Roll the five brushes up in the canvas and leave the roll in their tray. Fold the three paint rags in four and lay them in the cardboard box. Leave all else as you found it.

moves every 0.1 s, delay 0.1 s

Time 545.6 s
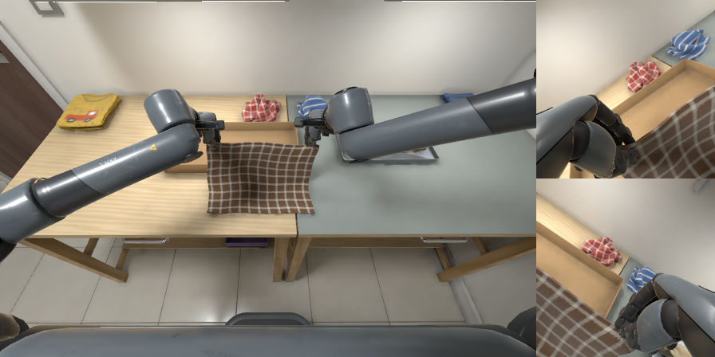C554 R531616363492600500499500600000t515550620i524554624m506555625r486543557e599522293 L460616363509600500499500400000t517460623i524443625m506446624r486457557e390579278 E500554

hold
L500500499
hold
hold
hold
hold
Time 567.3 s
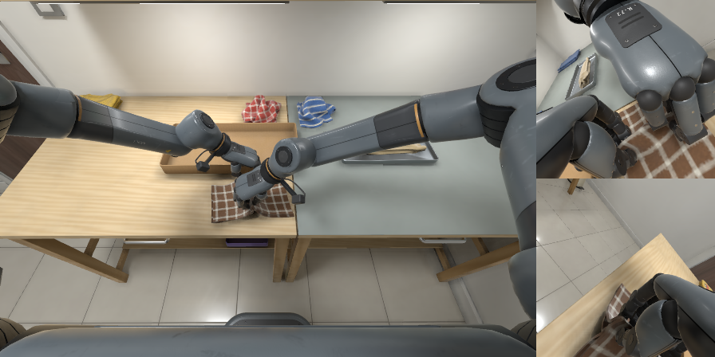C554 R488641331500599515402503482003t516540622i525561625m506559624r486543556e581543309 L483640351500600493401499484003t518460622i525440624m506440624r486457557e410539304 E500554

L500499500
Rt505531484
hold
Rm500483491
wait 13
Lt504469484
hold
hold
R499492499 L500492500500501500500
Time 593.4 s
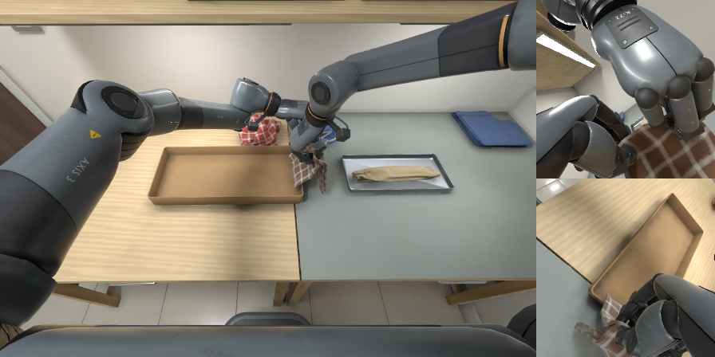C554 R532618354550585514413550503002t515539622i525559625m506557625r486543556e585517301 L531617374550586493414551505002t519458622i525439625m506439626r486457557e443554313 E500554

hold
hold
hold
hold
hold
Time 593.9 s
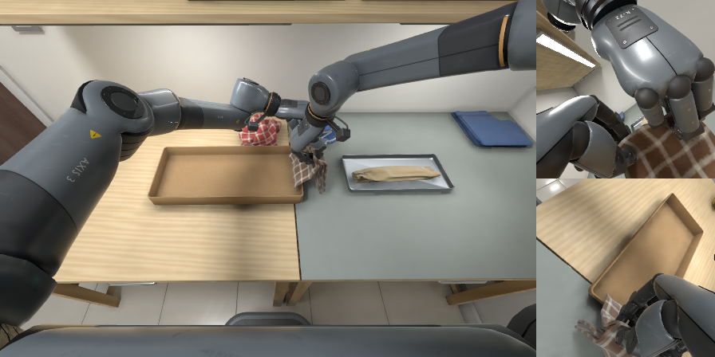C554 R532618354550585514413550503002t515539622i525559625m506557625r486543556e585517301 L531617374550586493414551505002t519458622i525439625m506439626r486457557e443554313 E500554

hold
R504494500 L504494500
R509488500 L509488501
R512485500 L512486500
R513486499 L512486499
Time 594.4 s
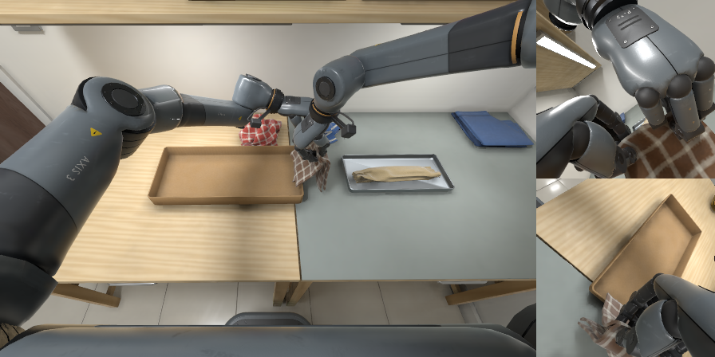C554 R535615354550585514413550503002t515539622i525559625m506557625r486543556e587516299 L533614374550586493414551505002t519458622i525439625m506439626r486457557e444553313 E500554

R513486499 L511486499
R512487499 L511486500
R512490499 L511490499
R511495500 L511494499
R512498500 L512496500
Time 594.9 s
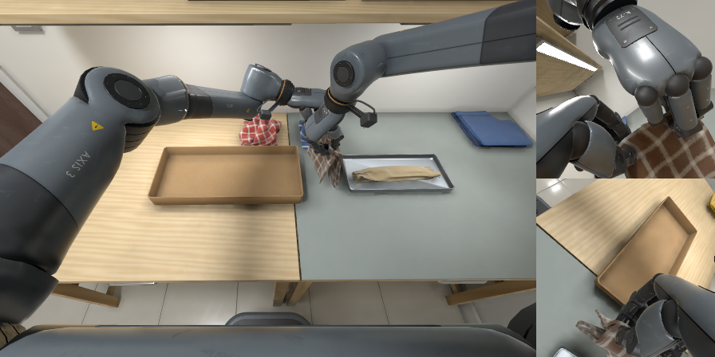C554 R541608353550586514413550503002t515539622i525559625m506557625r486543556e593514294 L539608374550586493414551505002t519458622i525439625m506439626r486457557e447550314 E500554

R511499500 L510498501
R505503500 L505503500
R499509500 L499509500
R496511500 L495512501
R495511500 L495512501
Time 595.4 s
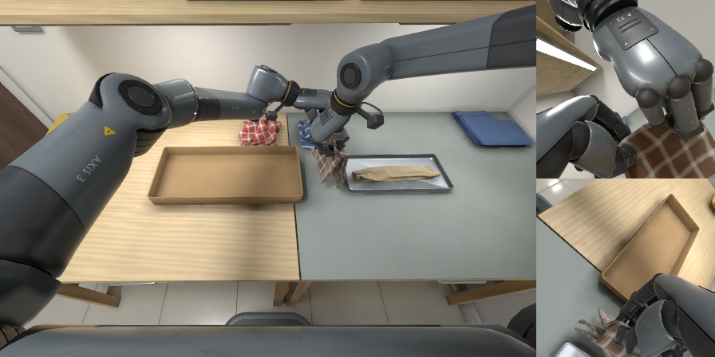C554 R544611354550586514413550503002t515539622i525559625m506557625r486543556e594515293 L542609374550586493414551505002t519458622i525439625m506439626r486457557e450552314 E500554

R495512500 L496511500
R496511499 L497510499
R498506499 L497506499
hold
hold
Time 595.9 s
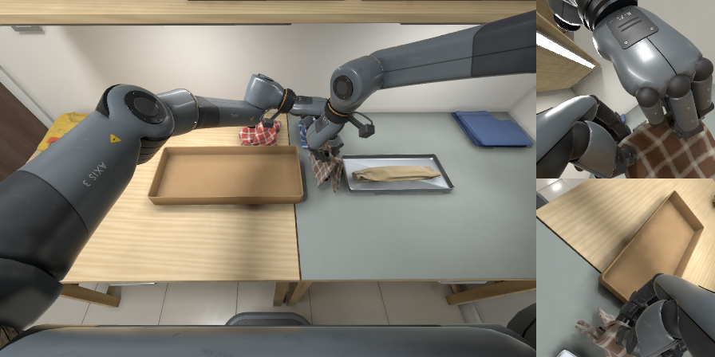C554 R542615353550585514413550503002t515539622i525559625m506557625r486543556e593517296 L540614374550586493414551505002t519458622i525439625m506439626r486457557e450556313 E500554

hold
hold
hold
L500500500
hold
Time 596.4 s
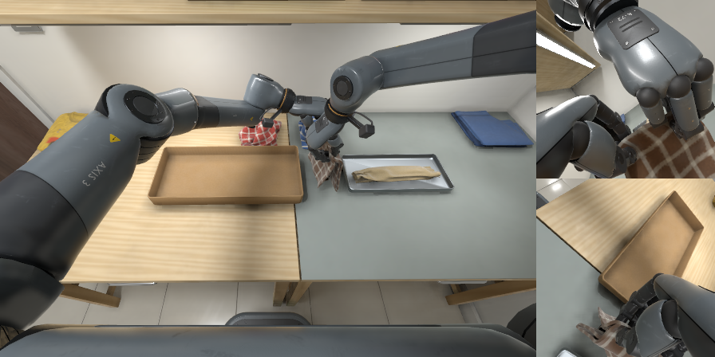C554 R542615353550586514413550503002t515539622i525559625m506557625r486543556e593517296 L540614374550586493414551505002t519458622i525439625m506439626r486457557e450556313 E500554

hold
hold
hold
hold
hold
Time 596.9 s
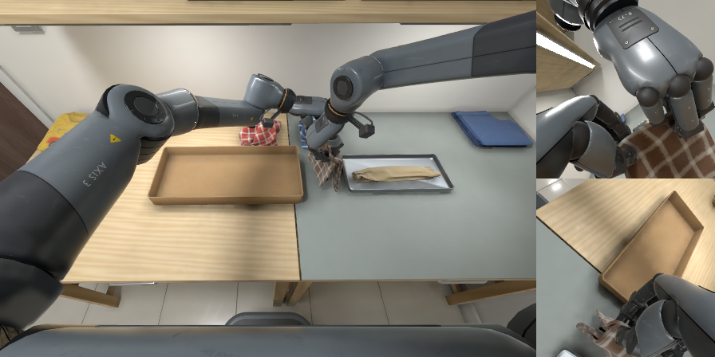C554 R542615353550585514413550503002t515539622i525559625m506557625r486543556e593517296 L540614374550586493414551505002t519458622i525439625m506439626r486457557e450556313 E500554

hold
hold
hold
hold
hold
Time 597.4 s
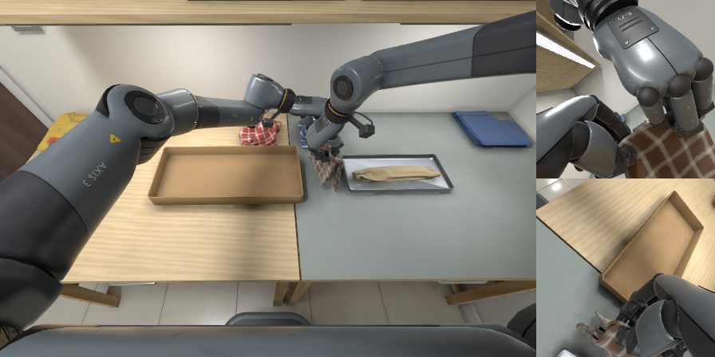C554 R542615353550585514413550503002t515539622i525559625m506557625r486543556e593517296 L540614374550586493414551505002t519458622i525439625m506439626r486457557e450556313 E500554

hold
hold
hold
hold
hold
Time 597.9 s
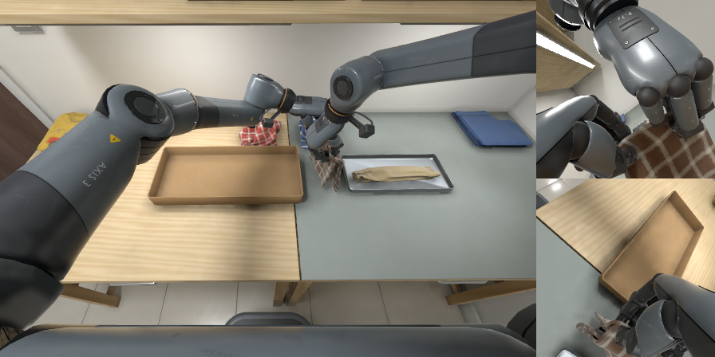C554 R542615353550585514413550503002t515539622i525559625m506557625r486543556e593517296 L540614374550586493414551505002t519458622i525439625m506439626r486457557e450556313 E500554

hold
hold
hold
hold
hold
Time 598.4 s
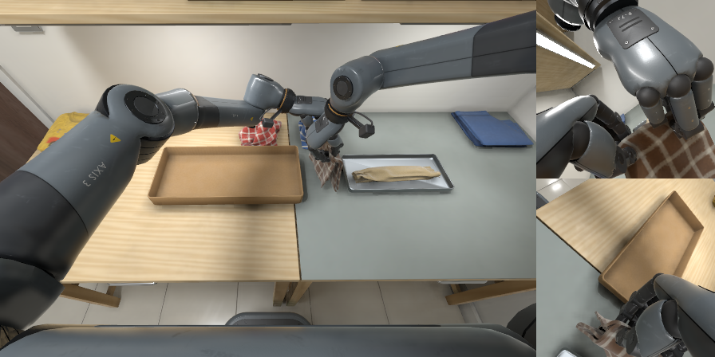C554 R542615353550585514413550503002t515539622i525559625m506557625r486543556e593517296 L540614374550586493414551505002t519458622i525439625m506439626r486457557e450556313 E500554

hold
Le503494501
hold
Le505492501
R494500499 L495500500
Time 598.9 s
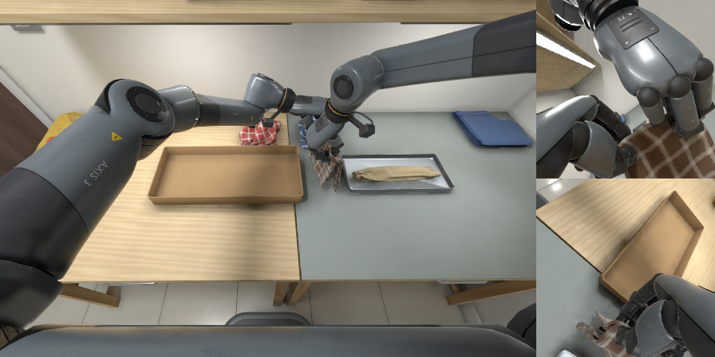C554 R542615353550585514413550503002t515539622i525559625m506557625r486543556e593517296 L540614374550586493414551505002t519458622i525439625m506439626r486457557e451554313 E500554

R485502499 L486501500
R478502500 L478503501
R474502500 L475503501
R475503500 L476503500
R477503500 L478503499
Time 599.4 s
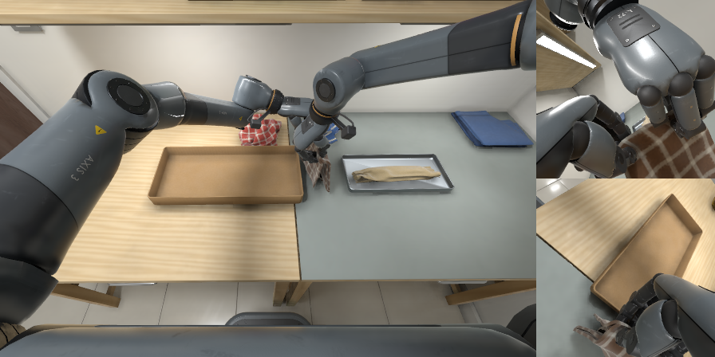C554 R533616353550585514414550503002t515539622i525559625m506557625r486543556e588517299 L531615374550586493414551505002t519458622i525439625m506439626r486457557e446551314 E500554

R478505500e481500509 L479505499
R478508500 L478507500
R479509500 L478509500
R480509501501500499500 L479509500
R480509501 L480510500
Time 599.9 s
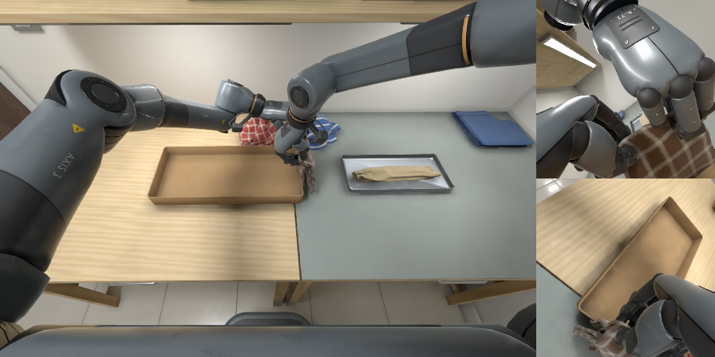C554 R521620354550585514414550503002t515539622i525559625m506557625r486543556e578518305 L520619374550586493414551505002t519458622i525439625m506439626r486457557e438551313 E500554

R480509501 L480510500500500499500
R480510500 L480510500
R480510499500499500500 L480510500
R481510498500499499500 L481511499
R483511499500500499500 L482511500499500499500
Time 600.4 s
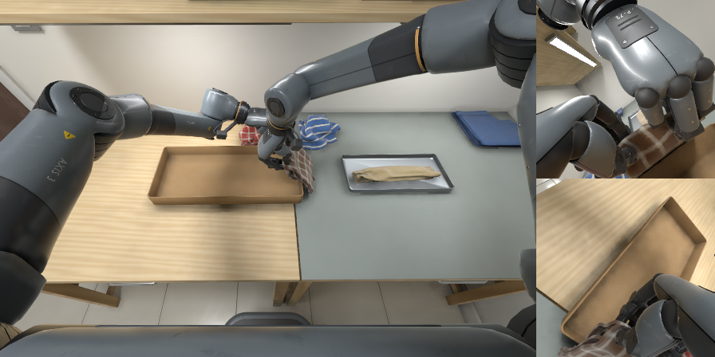C554 R511625354551585514414551503002t515539622i525559625m506557625r486543556e568521309 L509624374551586493415552505002t519458622i525439625m506439626r486457557e432554312 E500554

R484511500500500499500 L483511500
R484511500500500499500 L484512500500501499500
R484512500 L484512501
R484512500500500499500 L485512499500500499500
R484512500 L484511499500500498500
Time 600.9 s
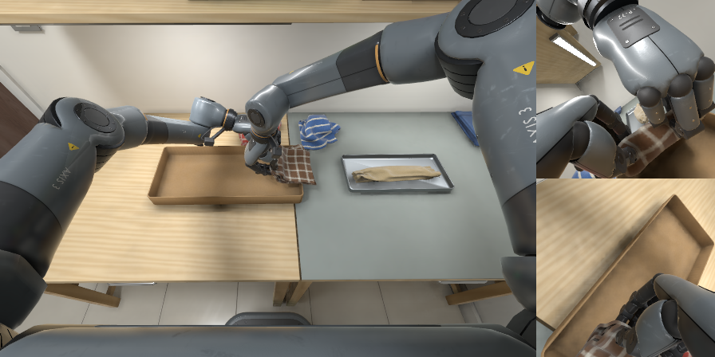C554 R502631354553584514415553503002t515539622i525559625m506557625r486543556e559526311 L500631375553585492415553505002t519457622i525439625m506439626r486457557e430559311 E500554

R484512499501500499500 L484511499
R484511499501500499500 L485512499500500499500
R486511500 L486512500500500499500
R487511500500500499500 L486512499
R487511500 L486510500500500499500
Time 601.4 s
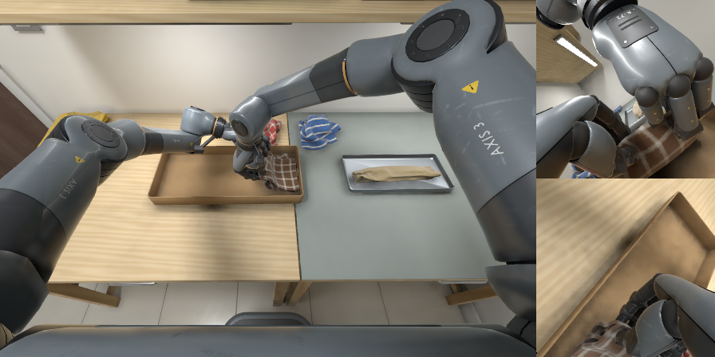C554 R494638354555583514416555503002t515539623i525559625m506557625r486543556e550532313 L492637374555583492417555505002t519457622i525439625m506439626r486457557e429566309 E500554

R486511500 L486510500
R485511500 L487511500500500499500
R488511499500500499500 L489512500
R492510499 L492511500
R494510500 L492512500
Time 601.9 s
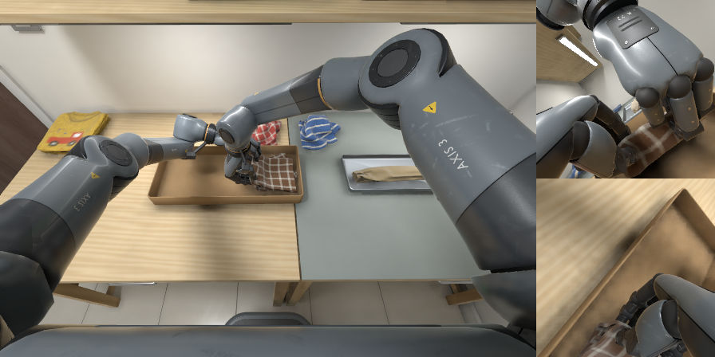C554 R487644354556582514417556503002t515539623i525559625m506557625r486543556e542539313 L485643375556582492418556505002t519457622i525439625m506439626r486457557e430574307 E500554

R495510500501499499500 L493511500500499499500e517524491
R495509500 L496508498500500499500e514516493
R494508500500500499500 L498506498e508507496
R495507500 L498505498501500499500e502502499
L498503499
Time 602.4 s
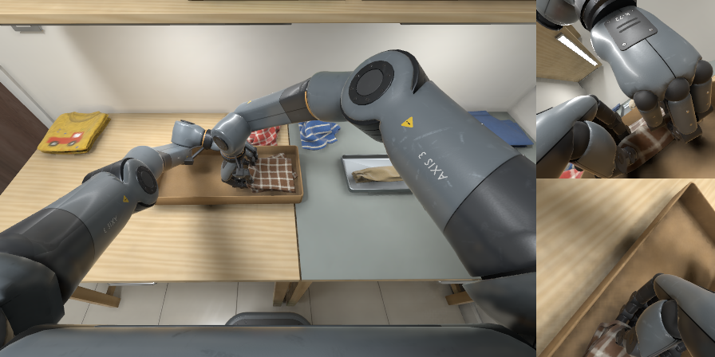C554 R484649354557581514418557503002t515539623i525559625m506557624r486543556e538544312 L482648374557582493418557505002t519457622i525439625m506439626r486457557e436583304 E500554

hold
hold
hold
hold
R500500500500498500500 L496503500499497500500e491496501
R501500500500495500500 L495502501499496500500e482490502
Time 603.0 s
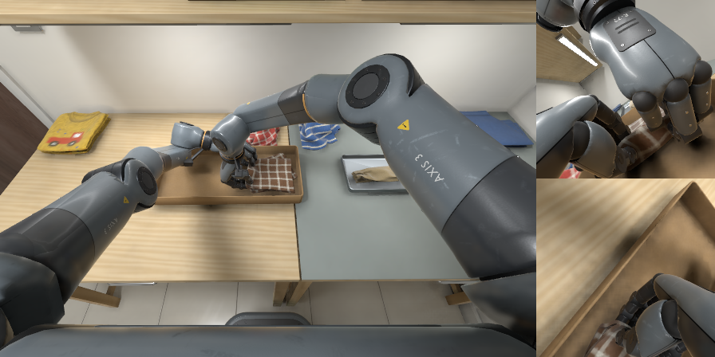C554 R484649354557581514418557503002t515539623i525559625m506557624r486543556e537545312 L482648374557582493418558505002t519457622i525439625m506439626r486457557e436583304 E500554

R500500499500494500500 L496499501500495500500e476484504
R500499499500495500500 L497497501501495500500e475481503
R501499500500495500500 L496498499500495500500
R501499499500495500500 L496499498500495500500
R500499499500495500500 L496499499500495500500
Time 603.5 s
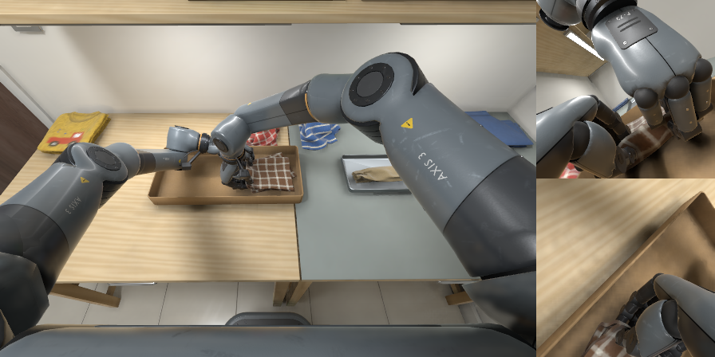C554 R484649354555581520418557494002t515539623i525559625m506557624r486543556e538545312 L479648374558582498418558496002t518457622i525439625m506439626r486457557e425576305 E500554

R500499499500494500500 L496499500500494500500
R500500499500494500500 L495500499500494500500
R500499500500495500500 L495499499500495500500
R501499500500495500500 L496499499500495500500
R501500500500495500500 L496499499500495500500
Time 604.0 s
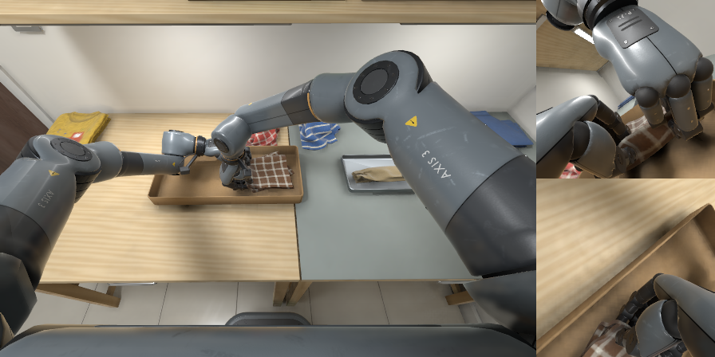C554 R483649354553581526419557486002t516539623i525559625m506557624r486543556e539544313 L477648374558582504419558488002t518457622i525439625m506439626r486457557e417570304 E500554

L497500499500496500500
R500500500500499500500 L499500500
hold
hold
R496500500500501500500 L498500500500502500500
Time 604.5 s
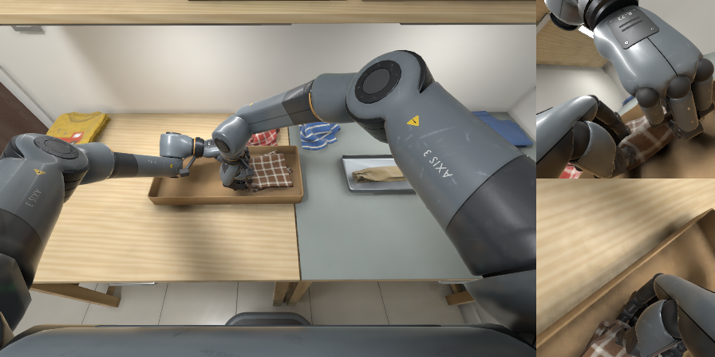C554 R484649354552581528420557483002t516539623i525559625m506557624r486543556e540545313 L476648373557582507420558485002t518457622i525440625m506439626r486457557e414569303 E500554

R492500500500503500500 L495500501500504500500
R490500500500504500500 L493501501500504501500
R491500500500504501500 L493501501500504501500
R491500500500504501500 L493500501500504501500
R491501500500504501500 L494501501500504501500
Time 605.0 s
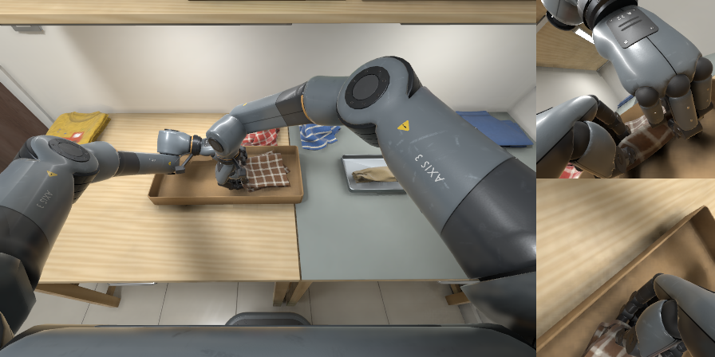C554 R480649354553581525418557488002t516539623i525559625m506557624r486543556e537546312 L473648374557582503418557490002t518457622i525439625m506439626r486457557e416570303 E500554

R491501500500504501500 L494501501500503501500
R491500500500504501500 L494501501500503501500
R490500500500504501500 L494501502500504501500
R490500500500503501500 L494501502499504501500
R490501501500503501500 L494501502499504501500
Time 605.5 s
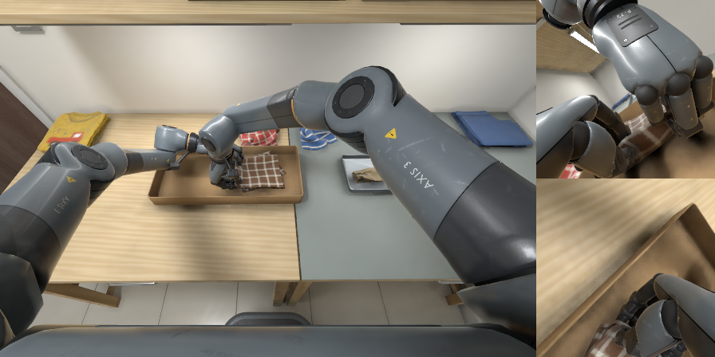C554 R475649354553582521417555494002t515539622i525559625m506557624r486543556e533548311 L470648375556583499417556496002t518457622i525439625m506439626r486457557e421574304 E500554

R491501501500504501500 L495500501500504501500
R494500501
L499500500
hold
hold
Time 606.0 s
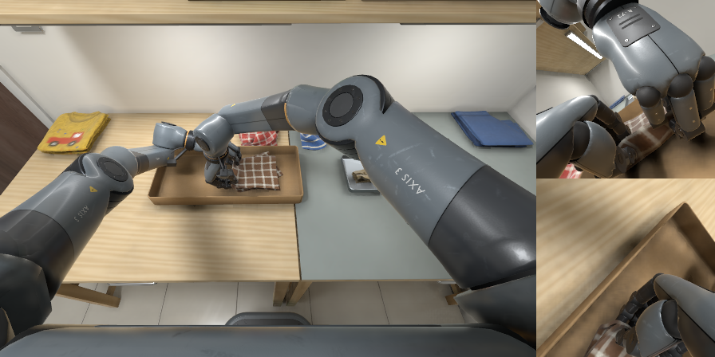C554 R472649354553583518416554497002t515539622i525559625m506557624r486543556e530550310 L468648375555584496416555499002t518457622i525439625m506439626r486457557e426580303 E500554

R499499500499500502500t506533483i498481492 L498500500500500502500t503471484
R497499500499500505500t505525488i499485494m500488493r500499502 L497499500500500505500t502479490i499515494m500516492r500501502
R497499500500500507500t503505498i500498498m500500498r500499505 L497499500499500507500t500499498i500503498m500504496r500501505
R498500500500500507500t502497501i500500499m500502500r500498509 L497498501499500507500t499508502i500501500m500501499r500502509
R498499500499500506500t502489501i501506500m500508500r500499508 L497499500500500506500t498515502i501494500m500495499r500502508
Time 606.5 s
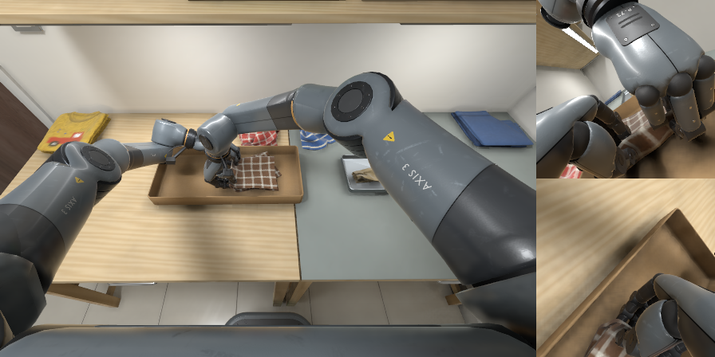C554 R470649354547586518412548497004t516539622i525560625m506559624r487542560e533550311 L467648375548587496412548498005t518460622i525439624m506438625r487458560e423575304 E500554

R497499500499500506500t501492501i500502500m500504500r500499505 L497499500500500506500t498511502i500497500m500498499r500501505e492490501
R497499501500500507500t501488500i501507500m500507500 L497498500500500506500t499514500i501492500m500492499
R497498501500500506500t500497500i500502500m500502500 L496497500500500506500t500503500i500499500m500498500
R497494500500500505500t500494500i501506500m500506500 L495493500500500505500t500504500i501494500m500495500
R495491499500500503500t500499500i500502500m500503500 L495490499499500503500t500501500i500497500m500498500
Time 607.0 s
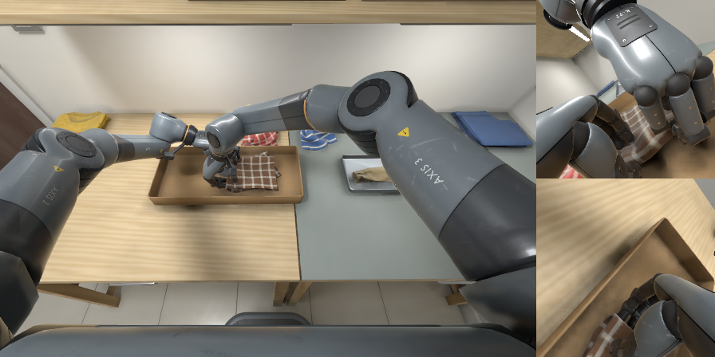C554 R468648355537591517408538496023t517526624i525566624m506566624r487540566e538551312 L465647375539592496408538498027t517476624i525433625m506432624r487460567e419568305 E500554

R492489500500500503500t500493500i501507500m500508500 L493489500499500503500t500506500i501492500m500493500
R491489499t500489500i501511500m500511500 L493488500t500510500i501490500m500489500
R496486500499500502500m500510500 L495485499500501502500m500491500
R500482499499500503500 L499482498500500503500
R501479498500500504500i500502500 L502480498500500504500i500498500
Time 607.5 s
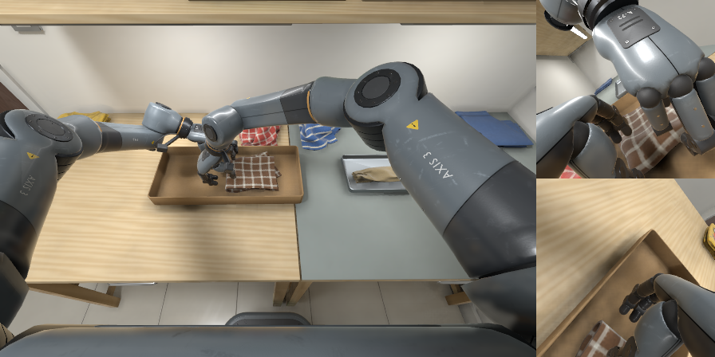C554 R465642354532593517406534496047t517515624i526579625m506579624r487540566e540548312 L462641375534594495406534499048t516485624i526421625m506421624r487460567e415560306 E500554

R501479497500500503500 L502480498500500503500
R502480498500500503500t500499500 L501481498499500503500e491486496
R504482498500501503500 L501482497500500503500
R517484497500503505500 L501487496501500503500
R532485496501506507500 L501492496502500503500
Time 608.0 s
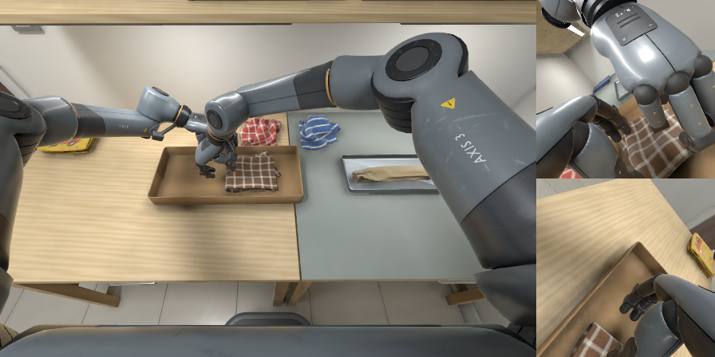C554 R467631353526595517404527497049t517514624i527579625m506580624r487540566e546540313 L463631373528596495404528498050t516486624i527420625m506420624r487460567e410550304 E500554

R541487495501508509500 L502495496502500503500
R542488495501508509500 L504495496502500502500
R541488495501507508500 L502496496502499502500
R539487494501507508500 L500496495502499503500
R539486493500507508500 L500496495502499503500
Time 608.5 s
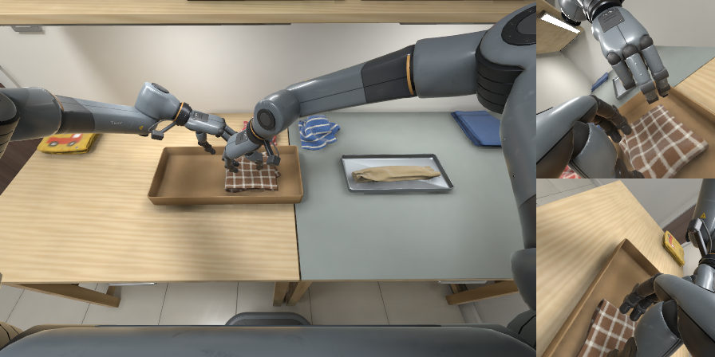C554 R487624351513598517401511511050t517514624i527580625m506580624r487540566e571531310 L463628371523597499403523498050t516486624i527420625m506420624r487460567e406544303 E500554

R540485493500507508500 L501496495502499503500
R541486494501507508500 L501496495503500503500
R540488495501508508500 L501497496503500503500
R538493498500509507500 L503499495
R536497503499510506500 L505500494500499502500
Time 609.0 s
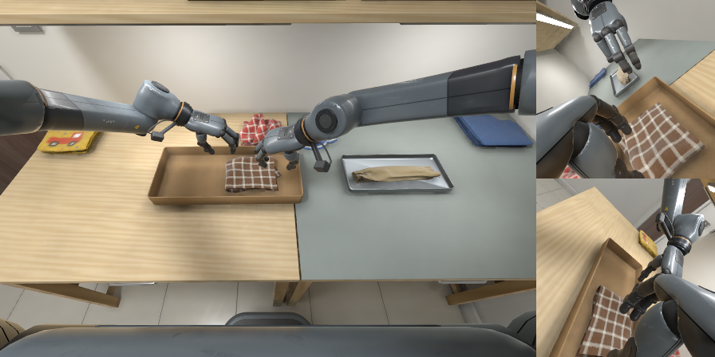C554 R508617348500598518403496525050t517514624i527580625m506580624r487540566e596528298 L463626369518598504402518498050t516486624i527420625m506420624r487460567e404539301 E500554

R536500505499511506500 L506501494500499502500
R536500505499511506500 L506501495500500502500
R536500504499511506500 L506501494500500502500
R535499503499511506500 L506501493501500502500
R534498503499511506500 L505501494501500502500
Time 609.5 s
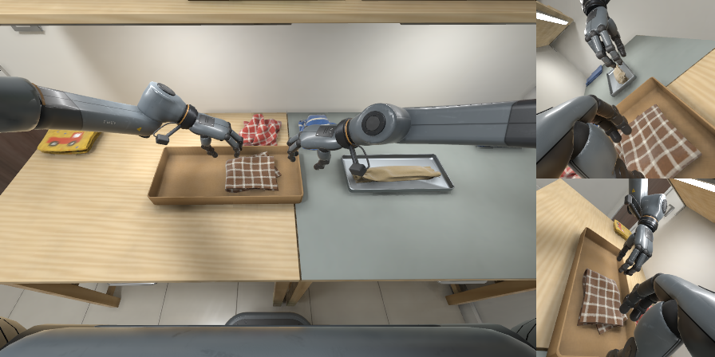C554 R527617350493598517411486544050t517514624i527580625m506580624r487540566e612533283 L466627366514599504401514497050t516486624i527420625m506420624r487460567e403537300 E500554

R534498502499511506500 L505500494500500502500
R535499503499511506500 L506500494500500502500
R535499503499511506500 L506501493
R535499503499511506500 L506501494500500502500
R533499503499511505500 L505500495500500502500
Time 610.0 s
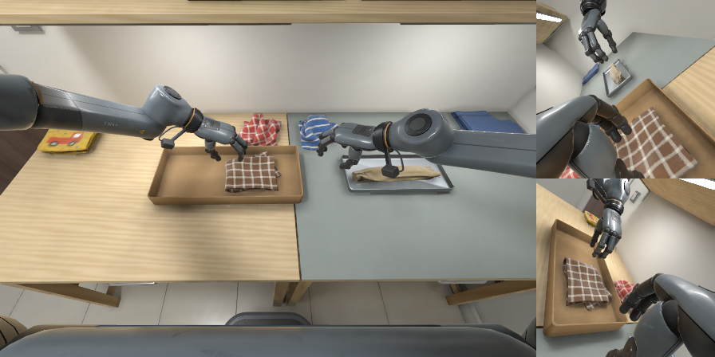C554 R546616351485597518424477561050t517514624i527580625m506580624r487540566e621537267 L469627363511599505401511498050t516486624i527420625m506420624r487460567e403535300 E500554

R521500502500507503500 L504500497
R507500501
hold
L499500500
hold
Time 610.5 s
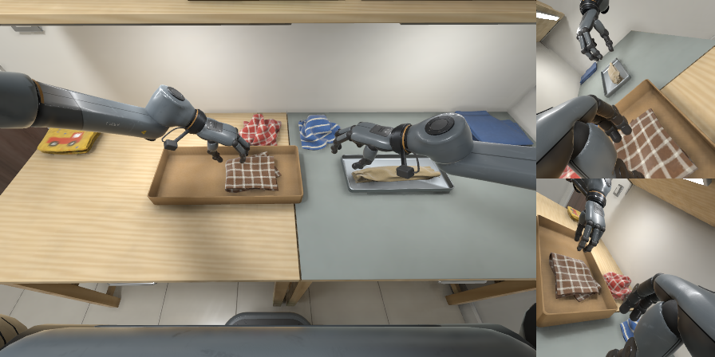C554 R553616352483597519431475567050t517514624i527580625m506580624r487540566e624538261 L471627362509599505400509498050t516486624i527420625m506420624r487460567e404534300 E500554

hold
hold
R499500499
hold
hold
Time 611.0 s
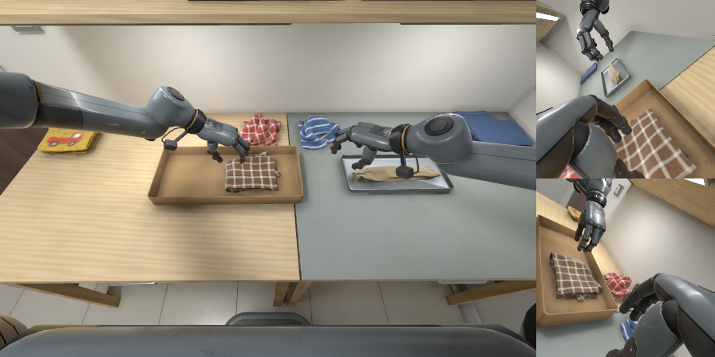C554 R553616351483597519430475567050t517514624i527580625m506580624r487540566e624538261 L471627362509599505400509498050t516486624i527420625m506420624r487460567e404534300 E500554

hold
L511506496500501501500t501497500i500501500m500501500
L522512493499501503500t501491499i500504499m500504499r500500499
L527515491498501503500t500498500i500501500m500501500r500499500
L527515492498501503500t500490499i500505500m500505500r500500498
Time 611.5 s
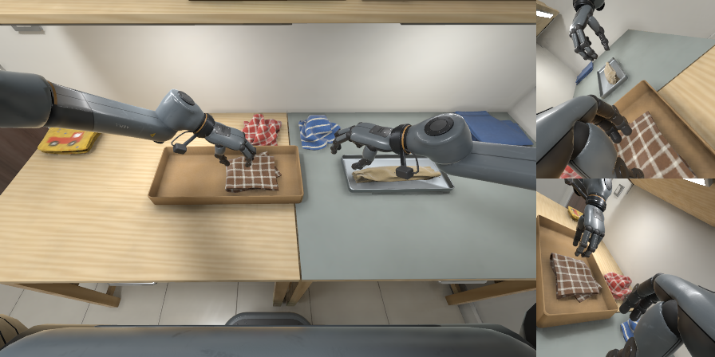C554 R553616351483597519430475567050t517514624i527580625m506580624r487540566e624538261 L477631360507600504400507499042t517481623i526422624m506422624r487460566e407535302 E500554

L526515491498501503500t500500501i500501500m500501500r500500501
L526515491499501503500t500497500i500502500m500502500r500500501
L526514491499501503500t501487497i499507499m500507498r500500499
L525514491498501503500t500499500i500504501m500504501r500500501
L517514494t500492499i500504500m500504500r500500499
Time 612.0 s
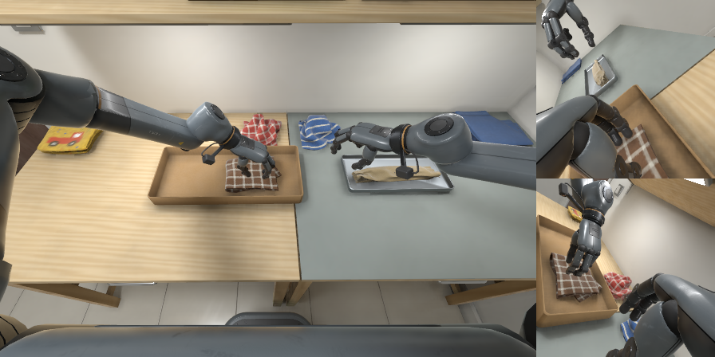C554 R553616351483597519430475567050t517514624i527580625m506580624r487540566e624538261 L491639355501600500400501501027t517472622i526428624m506428623r487460566e417537308 E500554

L510515497t499507501i500499500m500499501r500500501
L505514499i500499500
R499499500 L505514498
L505514499
L505514498
